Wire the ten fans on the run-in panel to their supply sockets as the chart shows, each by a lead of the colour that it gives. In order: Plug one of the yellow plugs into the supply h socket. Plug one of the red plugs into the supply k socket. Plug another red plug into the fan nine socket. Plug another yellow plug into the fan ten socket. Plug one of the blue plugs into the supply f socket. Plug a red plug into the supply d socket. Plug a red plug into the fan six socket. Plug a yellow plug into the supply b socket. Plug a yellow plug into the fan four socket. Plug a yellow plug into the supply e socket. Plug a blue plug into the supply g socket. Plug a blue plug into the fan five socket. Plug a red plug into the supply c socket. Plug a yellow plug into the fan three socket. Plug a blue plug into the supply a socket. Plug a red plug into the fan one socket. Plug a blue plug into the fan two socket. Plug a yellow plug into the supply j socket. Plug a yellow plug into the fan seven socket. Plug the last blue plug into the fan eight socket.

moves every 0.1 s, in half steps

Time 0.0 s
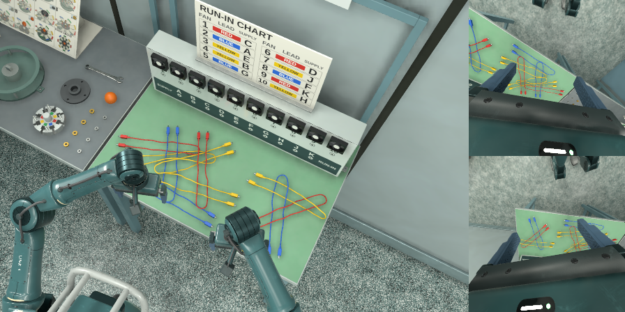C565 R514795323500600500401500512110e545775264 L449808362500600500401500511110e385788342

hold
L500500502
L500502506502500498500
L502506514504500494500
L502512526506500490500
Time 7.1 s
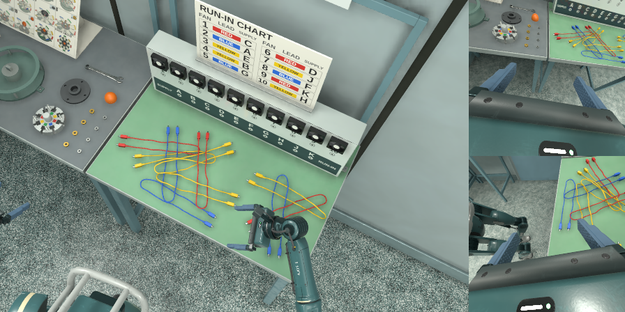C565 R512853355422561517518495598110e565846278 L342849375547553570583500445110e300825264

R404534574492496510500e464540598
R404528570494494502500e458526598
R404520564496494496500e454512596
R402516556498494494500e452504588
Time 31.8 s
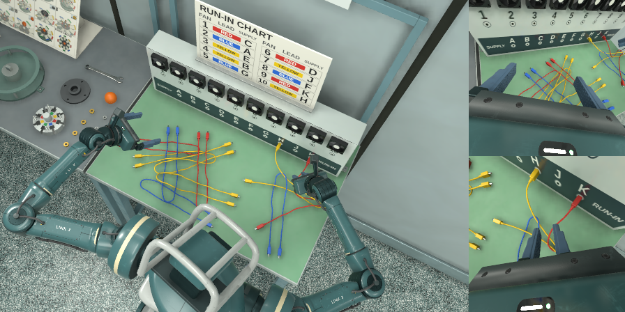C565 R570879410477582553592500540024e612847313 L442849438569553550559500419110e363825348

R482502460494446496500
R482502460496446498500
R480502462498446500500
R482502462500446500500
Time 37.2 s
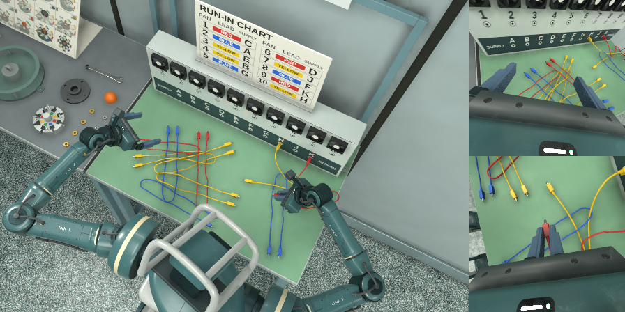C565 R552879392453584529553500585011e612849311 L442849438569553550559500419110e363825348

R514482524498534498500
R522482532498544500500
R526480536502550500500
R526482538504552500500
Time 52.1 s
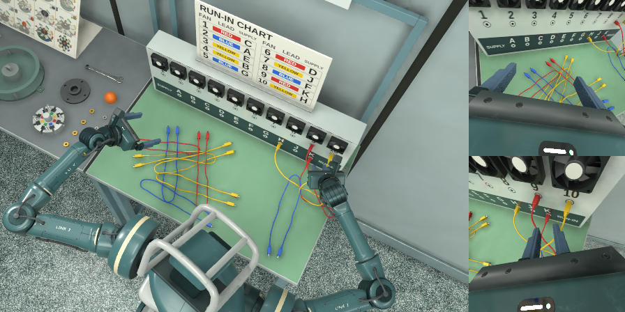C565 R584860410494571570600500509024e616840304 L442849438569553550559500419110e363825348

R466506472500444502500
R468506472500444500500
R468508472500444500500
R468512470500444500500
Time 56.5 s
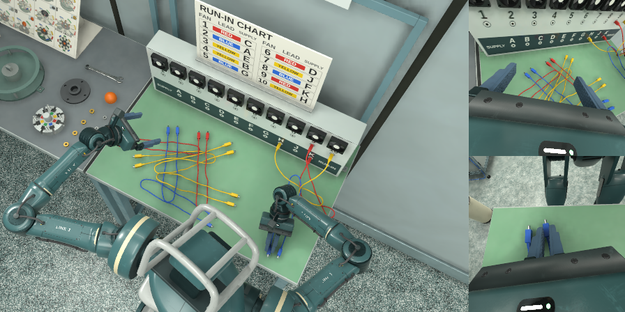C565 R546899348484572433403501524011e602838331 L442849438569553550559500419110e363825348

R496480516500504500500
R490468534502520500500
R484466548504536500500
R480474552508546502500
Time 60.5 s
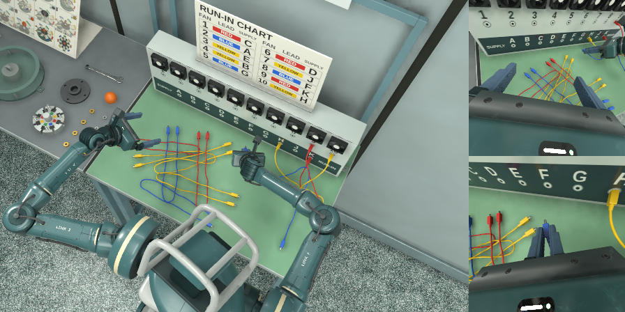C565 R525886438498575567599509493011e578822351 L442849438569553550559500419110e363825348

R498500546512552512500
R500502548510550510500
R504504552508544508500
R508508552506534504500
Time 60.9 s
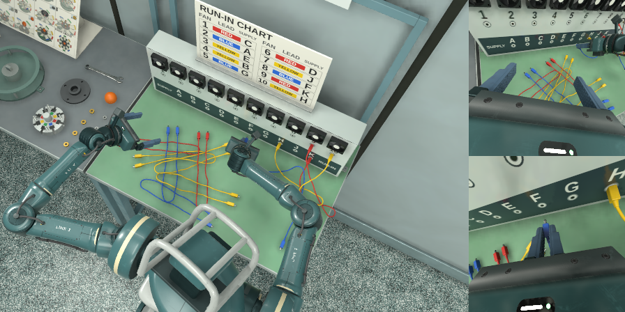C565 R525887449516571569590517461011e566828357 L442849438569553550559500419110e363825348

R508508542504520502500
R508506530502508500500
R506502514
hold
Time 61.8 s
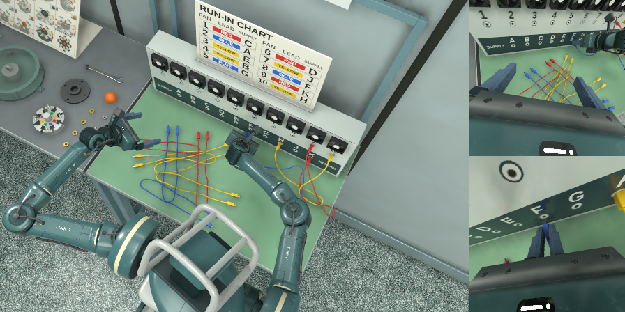C565 R526888455521570569588518455011e559831359 L442849438569553550559500419110e363825348

R502502512
R504500514
R508500516
R508502518
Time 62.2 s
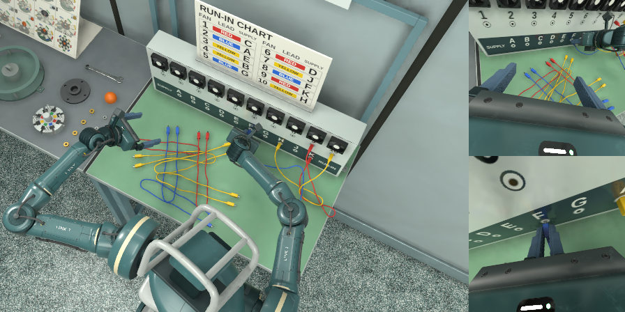C565 R527888458521570568587518455011e557832359 L442849438569553550559500419110e363825348

R508502518
R506502518
hold
hold
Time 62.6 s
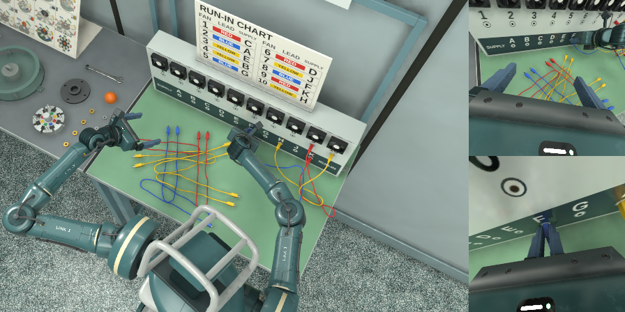C565 R528888459521571568587518455011e555833359 L442849438569553550559500419110e363825348

R500502504
R498502500
R496502498
hold
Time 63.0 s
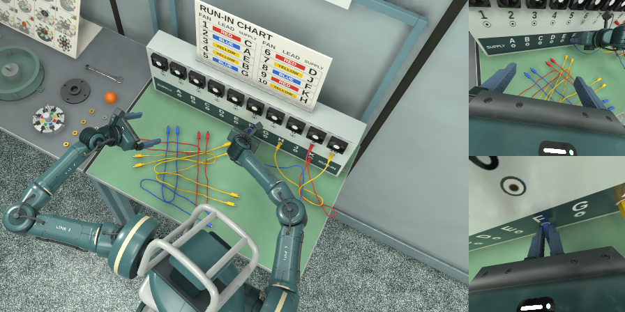C565 R528888459521570569588518455011e556833359 L442849438569553550559500419110e363825348

hold
R496502500500498500515
R496502500500498500513
hold
hold
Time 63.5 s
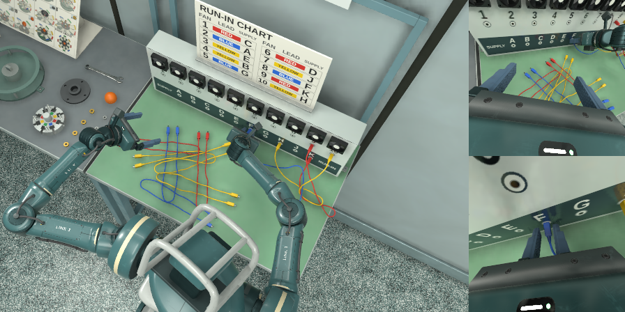C565 R527889459520570569588518456024e556833359 L442849438569553550559500419110e363825348

R500498498e500488500
R500488490e510480498
R498476478498500500500
R502464458496496500500
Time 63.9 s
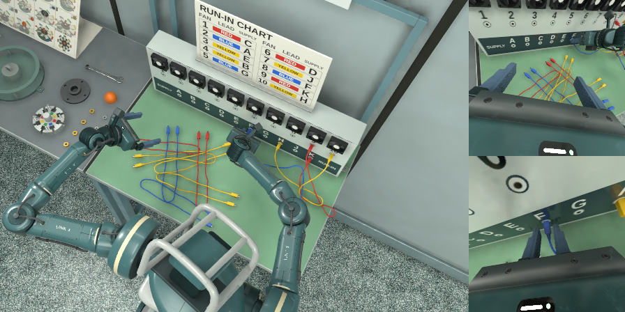C565 R527886456520570569588518456024e558829359 L442849438569553550559500419110e363824348

R510454440490490500500
R522448422478482504500
R530446410468476506500
R540448406466472504500
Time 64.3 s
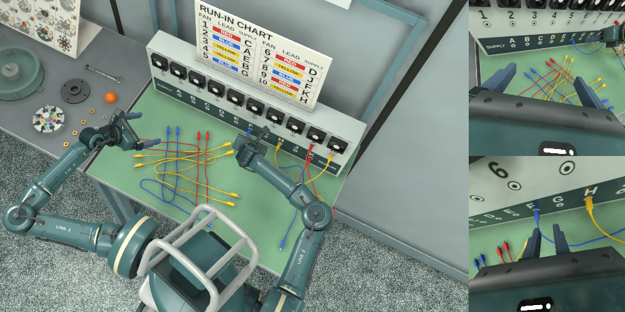C565 R531875440511579560592514464024e575819352 L442849438569553550559500419110e363824348

R548454404468472502500
R552458406478474498500
R556460408492476494500
R560460414508478490500
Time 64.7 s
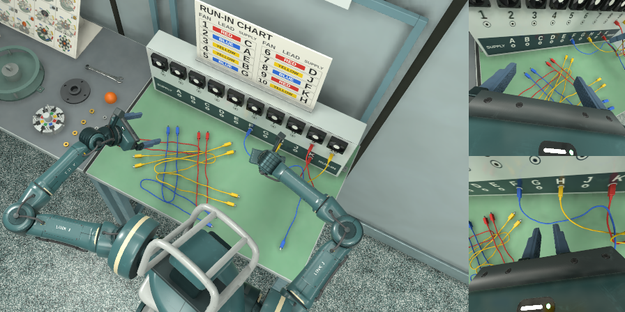C565 R542866420502587549598508481024e592812339 L442849438569553550559500419110e363824348

R562460420522478488500
R564460422532478488500e580492384
R562466422532478490500e574504374
R552486434522482494500e556518392
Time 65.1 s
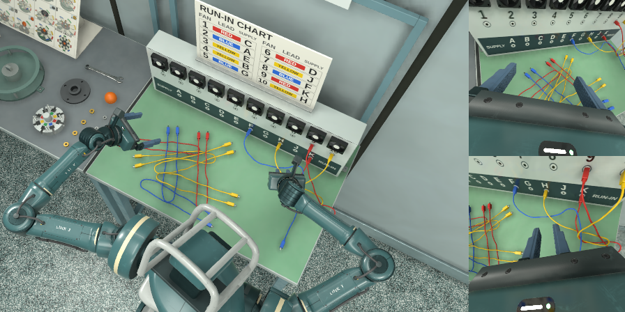C565 R555858403499575566600502498024e610811315 L442849438569553550559500419110e363825348

R542506452512488496500e536524420
R524510476
R508506492
R500500500500500500500
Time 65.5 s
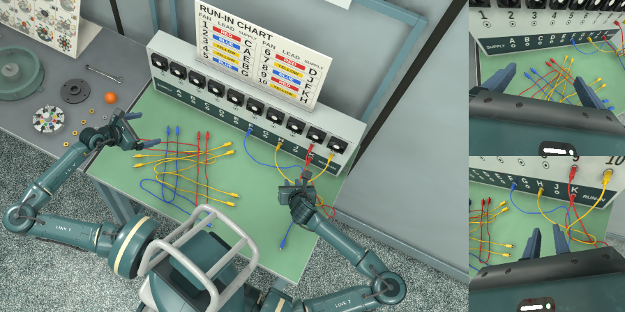C565 R561858397497571570600500504024e615814304 L442849438569553550559500419110e363825348

hold
hold
B500502500
B500506500
B499510500
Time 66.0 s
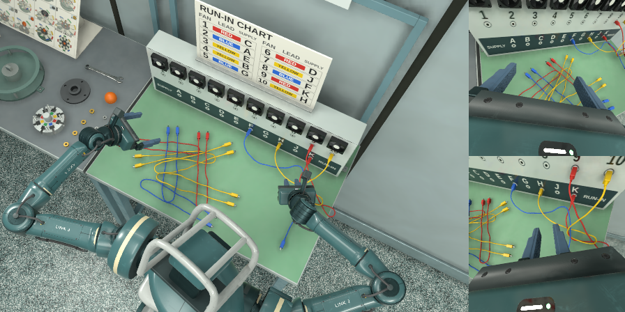C565 R560858397497571570600501504024e614814305 L441849439569553550559500419110e362825349

B499513500
B499517500
B500520500
B500523500
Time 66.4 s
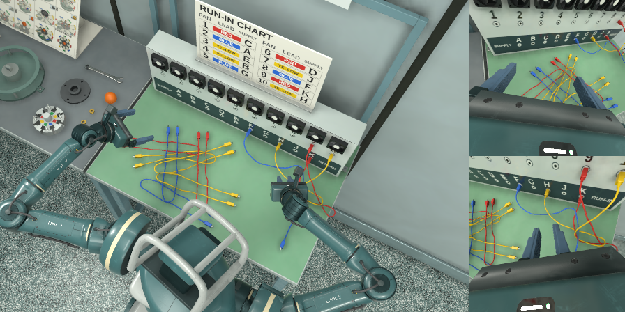C565 R554858400497571570600500504024e607814307 L434849441569553550559500419110e356825351

B500526500
B499530499
B499532499
B499534500
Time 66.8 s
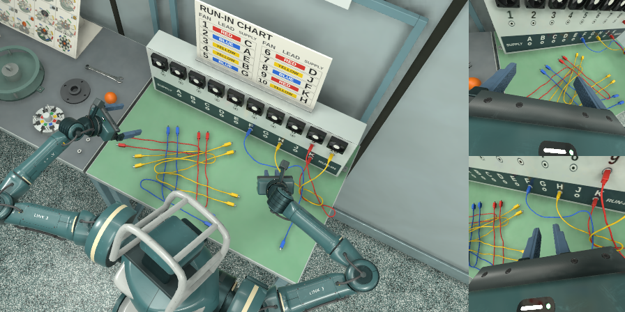C565 R543858406497571570600500504024e596814313 L423849447569553549559500419110e345825357

B499536500
B499537500
B499538500
B499539500
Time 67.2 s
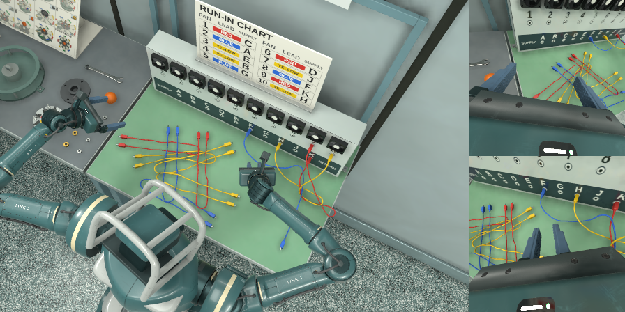C565 R528858412497571570600500504024e582814319 L409849454569553550559500419110e331825364

B499539499
B499539499
B499538500
B499537500
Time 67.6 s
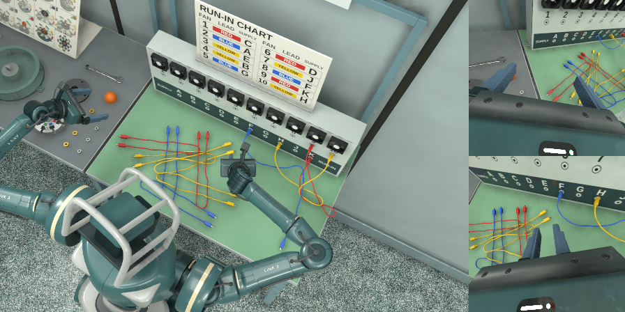C565 R513858420497571570600500504024e567814326 L394849461569553549559500419110e316825371

B499536500
B499534499
B499532499
B499530500
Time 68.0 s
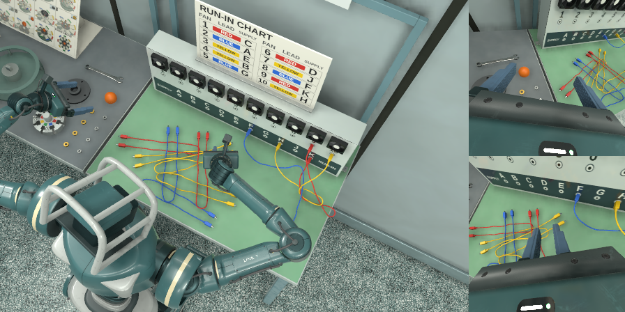C565 R500858426497571570600500503024e553814333 L381849468569553549558500419110e302825378

B499528500
B500525500
B500521500
B500518500
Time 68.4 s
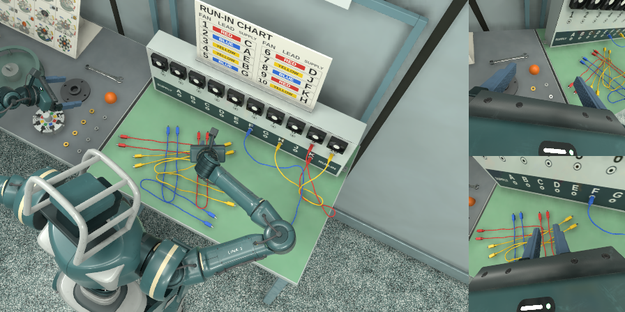C565 R490858431497571570600500503024e543814338 L371849472569553549558500419110e292825383

B499514500
B499510500
B500507500
hold
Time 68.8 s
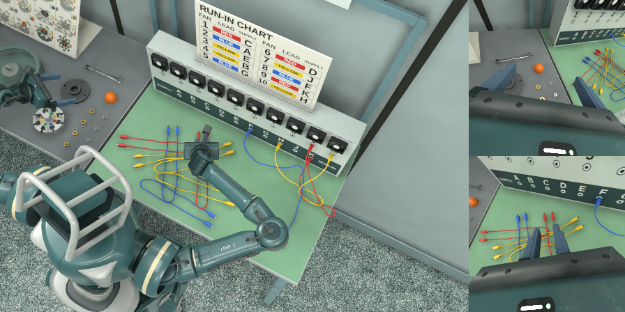C565 R486858432497571570600500503024e539814340 L367849474569553549558500419110e288825385

hold
hold
hold
hold
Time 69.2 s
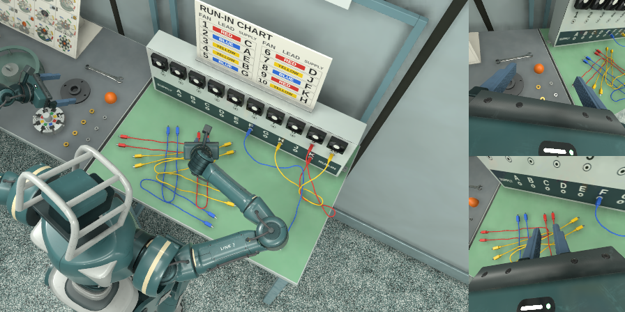C565 R486858433497571570600500503024e539814340 L367849475569553549558500419110e288825385

R504508514
R508522526500502500500
R508552526500506500500
R508576520500508500500
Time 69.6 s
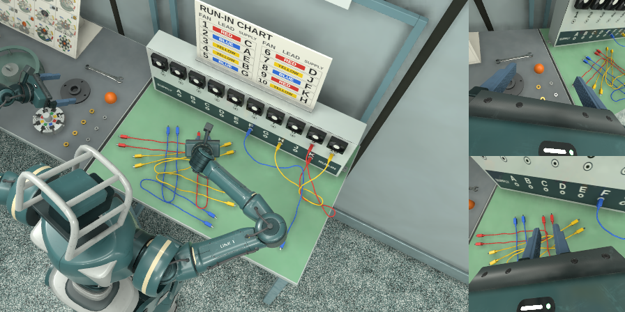C565 R487864437499571570600500501024e538817343 L367849475569553549558500419110e288825385

R506588516500508500500e498542526
R506588518500506500500e494542528
R504576518502504500500e492538526
R504560516
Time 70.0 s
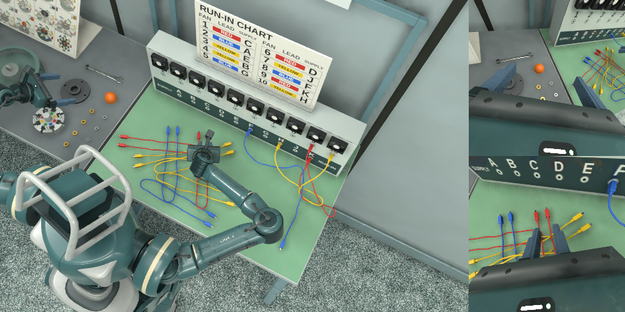C565 R488882441502571570600500497024e537826349 L367849475569553549558500419110e288825385

R502532510500502500500
hold
hold
hold
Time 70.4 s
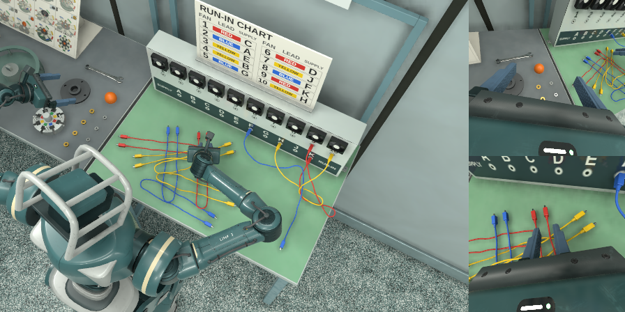C565 R488886442503571570600500496024e537828350 L367849475569553549558500419110e288824385

hold
R500500500
R500508514
R500520540496500500500
R500532556494500500500
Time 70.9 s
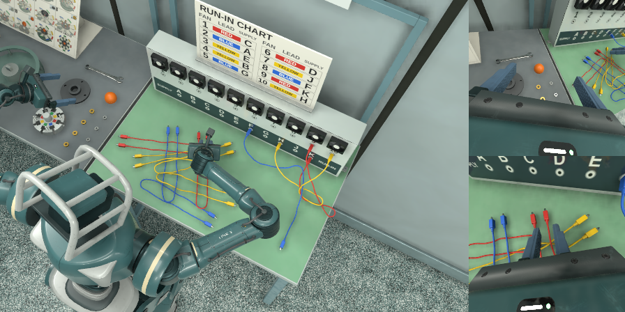C565 R488889448503572569600500496024e535829354 L367849475569553549558500419110e288824385

R500540558494500500500
R502542548494500500500
R502538536e478512534
R502530522
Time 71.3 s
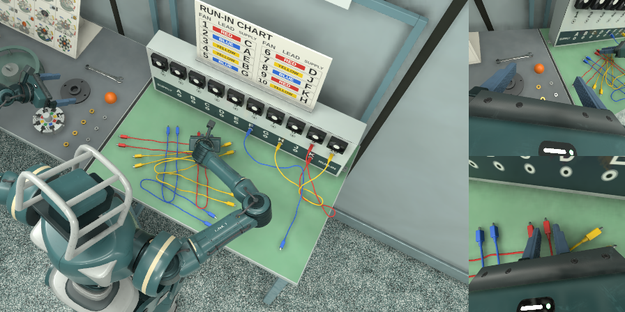C565 R489897456503575566600500496024e530832363 L367849475569553549558500419110e288825385

R502518514
R502510508
hold
hold
R500502500500500500476
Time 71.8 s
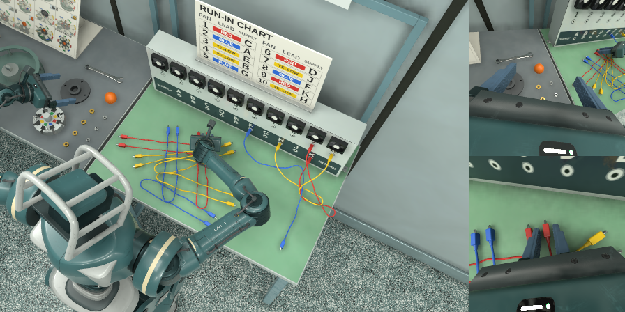C565 R489899459503574567600500496023e529834364 L367849475569553549558500419110e288825385

hold
hold
hold
hold
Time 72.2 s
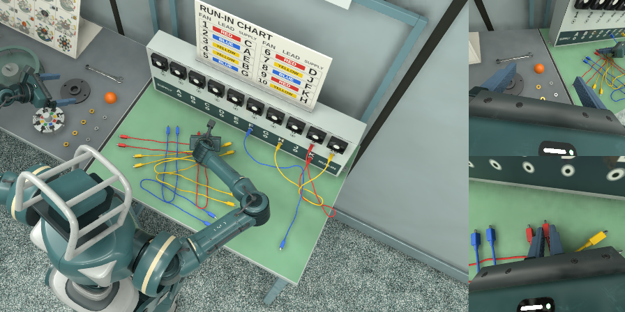C565 R489899459503574567600500496011e529834364 L366849475569553549558500419110e288825385

hold
hold
R502486498
R504470498500502500500
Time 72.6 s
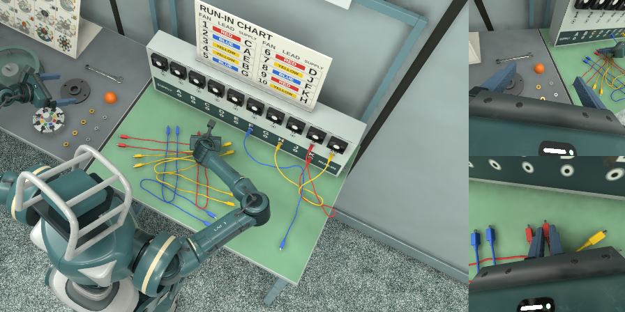C565 R489899458503575567600500496011e529833364 L367849475569553549558500419110e288825385

R504448498502516500500
R510440498504530500500
R518450510506542500500e484482522
R528468524508548498500e476490532
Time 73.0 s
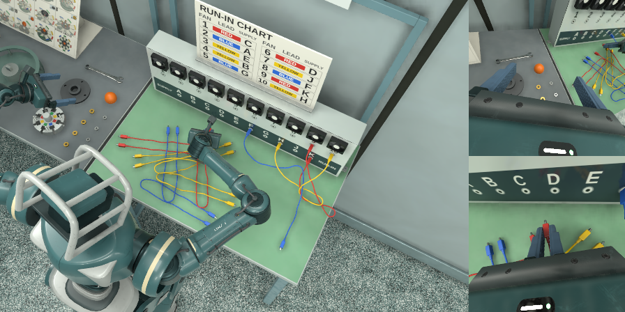C565 R491888459516573567597501476011e528829365 L367849475569553549558500419110e288824385

R532490538506540496500e470502538
R530508542504528498500e470512536
R522512536502516500500
R512510526
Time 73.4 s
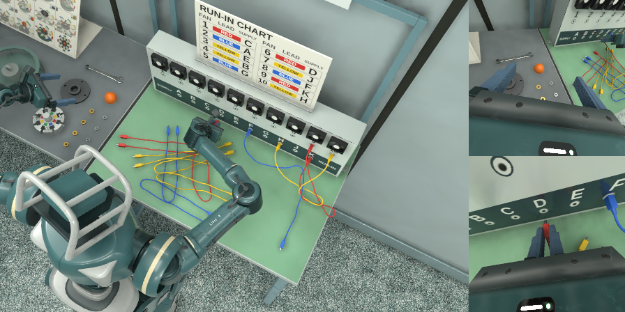C565 R497887466531571564590501456011e522831372 L367849475569553549558500419110e288825385

R506504514
hold
hold
hold
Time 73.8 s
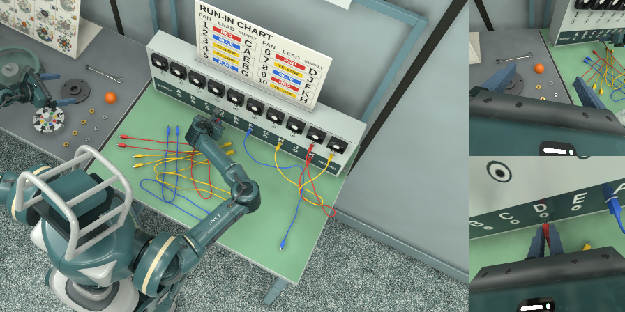C565 R498888468532570564589501455011e522831373 L367849475569553549558500419110e288825385

hold
hold
R502502506
R506502512500500498500
R506502514
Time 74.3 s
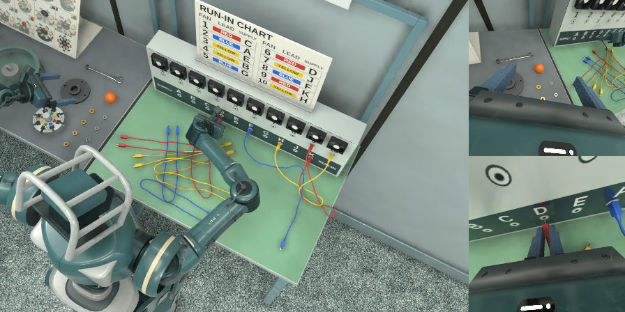C565 R499888470532570564589500455011e521831373 L367849475569553549558500419110e288825385

R506500516
R508500516
R508502516
R510502516
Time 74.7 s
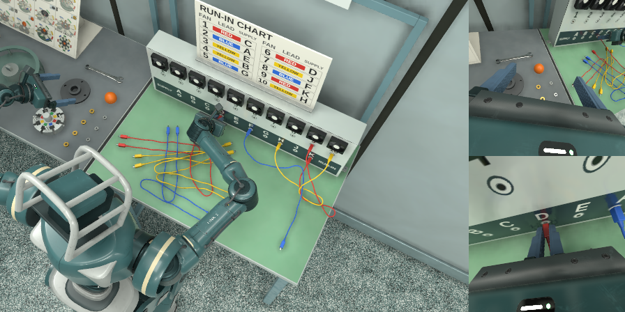C565 R500888472532570563589500455011e520832375 L366849474569553549558500419110e288825385

R510502516
R508502514
R506502510502500500500
R504502504
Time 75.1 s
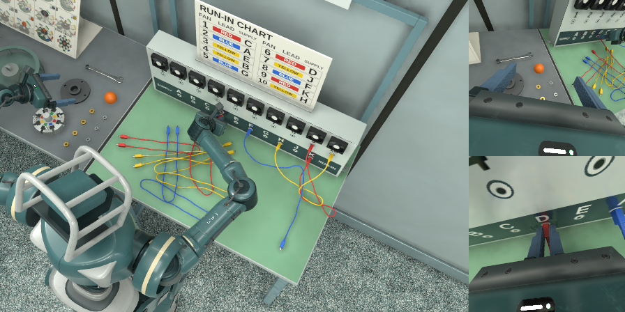C565 R500888473532570563589500455011e520832375 L366849474569553549558500419110e288825385

R500502500
R500502498
hold
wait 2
R500502500500500500514
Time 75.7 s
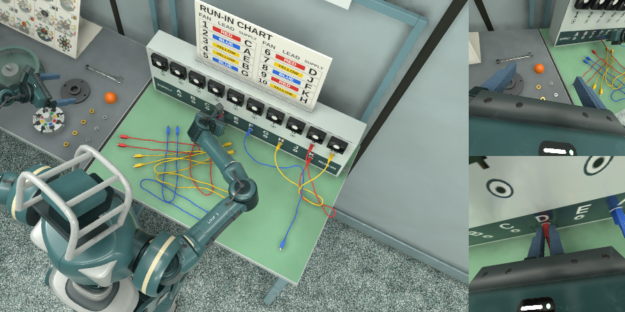C565 R500888473532570564589500455011e520832375 L367849475569553549558500419110e288825385

R500502498500500500513
R500500500
hold
R496492496
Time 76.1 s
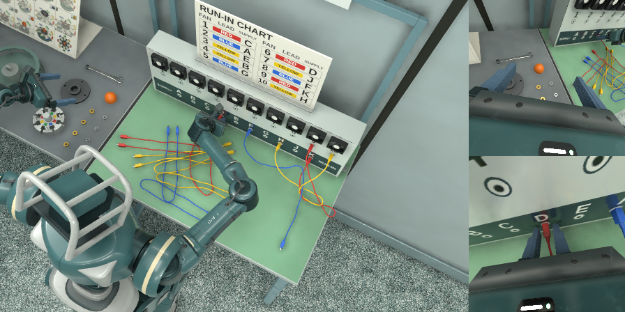C565 R501889473532570564589500455024e520832374 L367849475569553549558500419110e288825385

R494486490
R486474476500498500500
R474462460498496500500
R458460442498492500500e522466474
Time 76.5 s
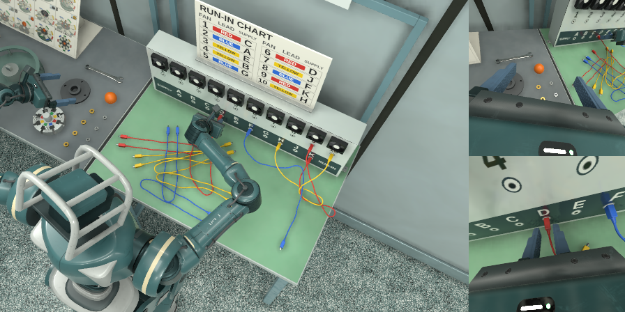C565 R497883467531570564590500456024e523829372 L367849475569553549558500419110e288825385

R442468428500486500500e524468470
R430484422500482500500
R422502426498480500500
R430524442498484500500
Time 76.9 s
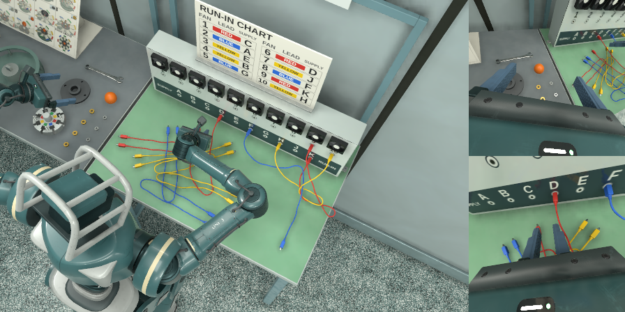C565 R485879453524570567594500466024e527825367 L367849475569553549558500419110e288825385

R450544466498490502500
R472542486498494502500
R488522496
hold
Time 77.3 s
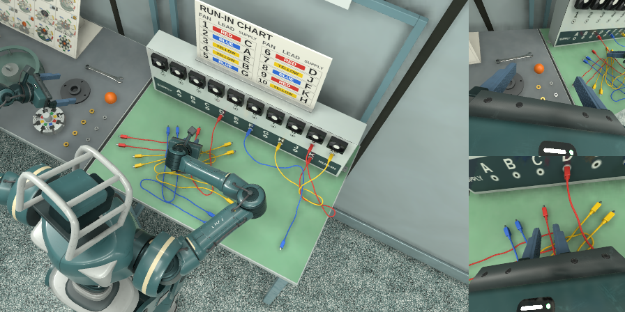C565 R476886447519571568596500473024e526830368 L367849475569553549558500419110e288825385

hold
hold
R508512526e492502510
R516524552500498500500e488508516
